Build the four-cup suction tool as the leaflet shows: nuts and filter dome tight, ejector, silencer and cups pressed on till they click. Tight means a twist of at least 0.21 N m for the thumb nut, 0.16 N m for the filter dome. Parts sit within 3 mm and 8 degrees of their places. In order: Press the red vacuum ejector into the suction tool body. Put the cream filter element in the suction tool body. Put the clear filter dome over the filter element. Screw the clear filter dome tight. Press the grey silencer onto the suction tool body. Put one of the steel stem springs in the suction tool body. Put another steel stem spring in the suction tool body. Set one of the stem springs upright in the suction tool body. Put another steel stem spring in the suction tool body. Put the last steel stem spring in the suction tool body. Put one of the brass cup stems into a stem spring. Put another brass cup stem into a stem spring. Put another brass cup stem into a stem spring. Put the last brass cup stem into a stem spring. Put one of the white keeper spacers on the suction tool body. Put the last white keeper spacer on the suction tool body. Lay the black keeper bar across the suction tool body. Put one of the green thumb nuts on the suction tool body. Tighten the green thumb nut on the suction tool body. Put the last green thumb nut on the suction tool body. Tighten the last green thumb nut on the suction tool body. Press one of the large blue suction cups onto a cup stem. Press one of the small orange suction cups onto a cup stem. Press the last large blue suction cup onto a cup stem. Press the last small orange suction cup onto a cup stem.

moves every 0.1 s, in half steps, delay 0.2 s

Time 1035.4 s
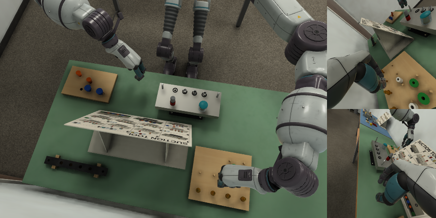C569 R459719384500600500574500432032t521532653i534584655m509585654e350675471 L548708267497598479598500482000t522457653i524427655m509445585e613660373

L468468577500482502500
L460492589500480502500
L456498590500480502500
L454500590502482502500t501495499i501505499
L452500590502482502500t501494499i501506499m500500499
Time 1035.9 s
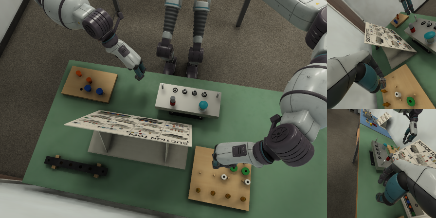C569 R459719384500600500574500432032t521532653i534584655m509585654e350675471 L541700286500598478600499496000t522457653i524427655m509445585e631653383

L454500592502480502500i501506498m500500498
L454498592500480502500t501493498i501507498m500500497e536480530
L456496590500480502500e529480527
L456498590500482502500i501506498m500499498e523476524
L456504590502482500500e516474519
